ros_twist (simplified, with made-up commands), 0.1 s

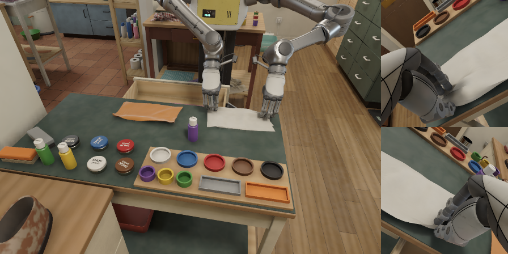R 693 36 824, 1 5 -100, 100 -2 1, 0, tips 16 37 135, 25 52 135, 7 52 135, -11 51 131. L 694 233 823, 0 -5 -100, -100 2 0, 20, tips 16 -32 134, 25 -69 135, 6 -69 135, -12 -66 132. Base. Camera 1506 62 1376, -77 -11 -63, -15 99 0

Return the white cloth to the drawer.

right_twist: {linear: {x: 0.000, y: 0.000, z: 0.000}, angular: {x: 0.00, y: 0.00, z: 0.00}}
right_gripper: {position: 0.000}
right_thumb: {thumb_x: 0.000, thumb_y: 0.000, thumb_z: 0.000}
right_index: {index_x: 0.000, index_y: 0.000, index_z: 0.000}
right_middle: {middle_x: 0.000, middle_y: 0.000, middle_z: 0.000}
right_ring: {ring_x: 0.000, ring_y: 0.000, ring_z: 0.000}
left_twist: {linear: {x: -0.013, y: 0.000, z: 0.000}, angular: {x: 0.00, y: 0.00, z: 0.00}}
left_gripper: {position: 0.013}
left_thumb: {thumb_x: 0.000, thumb_y: 0.000, thumb_z: 0.000}
left_index: {index_x: 0.000, index_y: 0.011, index_z: 0.000}
left_middle: {middle_x: 0.000, middle_y: 0.011, middle_z: 0.000}
left_ring: {ring_x: 0.000, ring_y: 0.018, ring_z: 0.000}
cmd_vel: {linear: {x: 0.000, y: 0.000}, angular: {z: 0.00}}
